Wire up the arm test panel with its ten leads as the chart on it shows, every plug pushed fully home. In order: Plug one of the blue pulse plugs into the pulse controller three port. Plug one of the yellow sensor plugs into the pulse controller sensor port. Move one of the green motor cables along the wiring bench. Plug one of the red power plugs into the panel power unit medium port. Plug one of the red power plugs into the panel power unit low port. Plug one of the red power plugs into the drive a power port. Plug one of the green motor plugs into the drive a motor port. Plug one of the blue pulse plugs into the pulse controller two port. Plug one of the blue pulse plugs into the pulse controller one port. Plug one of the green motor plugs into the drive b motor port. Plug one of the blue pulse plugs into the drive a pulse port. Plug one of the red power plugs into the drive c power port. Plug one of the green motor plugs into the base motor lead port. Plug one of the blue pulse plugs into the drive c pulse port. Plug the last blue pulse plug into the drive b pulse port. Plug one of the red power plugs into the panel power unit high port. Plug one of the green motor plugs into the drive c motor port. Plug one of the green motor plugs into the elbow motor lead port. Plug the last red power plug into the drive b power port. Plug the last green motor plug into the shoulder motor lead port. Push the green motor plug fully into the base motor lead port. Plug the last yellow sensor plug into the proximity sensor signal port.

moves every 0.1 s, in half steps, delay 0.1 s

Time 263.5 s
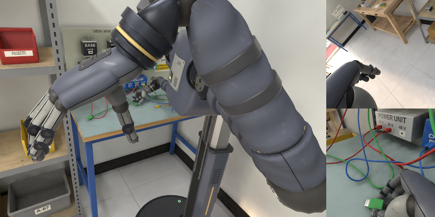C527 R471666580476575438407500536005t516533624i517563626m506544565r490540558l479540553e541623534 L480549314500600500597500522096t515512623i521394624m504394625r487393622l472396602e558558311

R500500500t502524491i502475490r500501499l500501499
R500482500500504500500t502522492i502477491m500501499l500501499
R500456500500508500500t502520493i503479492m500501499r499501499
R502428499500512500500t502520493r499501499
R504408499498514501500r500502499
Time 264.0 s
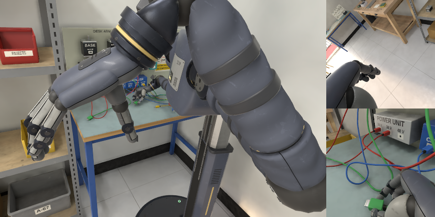C527 R471660581474575439408500539006t515533624i516563626m506545562r490542556l478542551e544623533 L480549315500600500597500522096t515512623i521394624m504394625r487393622l472396602e558558311

R503396497498516501500t502521493
R503394497500518500500t502525491i503474490r500501500
R499394496500520500500t503529488i504471487e514496496
R492390494498522501500t504533485i503467484
R473402484498528501500t508536482i501464480
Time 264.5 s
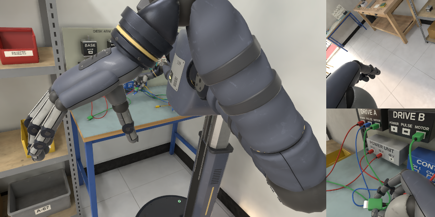C527 R471631580464575445416500555005t512533624i520562626m506545562r490543556l478542551e549621532 L480549315500600500597500522096t515512623i521394624m504394625r487393622l472396602e558558311

R454424475500534500500t511540479i506461477
R440448466500536500500
R435464463500536500500i508461478e460524475
R431470464500538500500
R428468463500538500500
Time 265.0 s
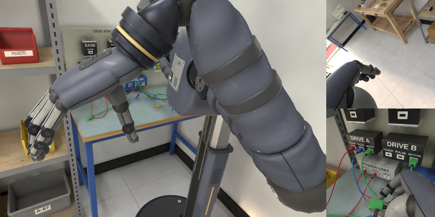C527 R456615573449575459438500578005t516533624i515562626m506545562r490543556l478542551e542626527 L480549314500600500597500522096t515512623i521394624m504394625r487393622l472396602e558558311

R428466463500538500500
R430468462500538500500
R430468460502538499500
R430468460501538498500
R430468460499538498500
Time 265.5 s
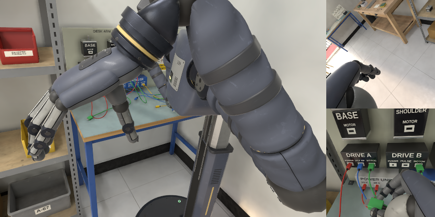C527 R437606563438576480469500595005t517533624i515562626m506545562r490543556l478542551e520630524 L480549315500600500597500522096t515512623i521394624m504394625r487393622l472396602e558558311

R432468462500538500500t504540479
R434470461501538498500
R435470457501538498500
R436470461499538498500e393478464
R442468468499536498500e396472449
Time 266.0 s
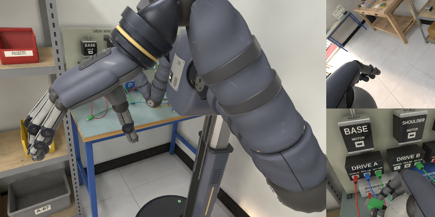C527 R419598553435576503504500600005t517533624i515562626m506545562r490543556l478542551e492627519 L480549315500600500597500522096t515512623i521394624m504394625r487393622l472396602e558558311

R454468483499536498500t503540479
R469470500502538499500t501533485i506468484r500500499
R483474515502538499500t500525490i505475489l500501499e440470476
R492476527499536498500t500520493i503480492e446470468
R495478530498536499500
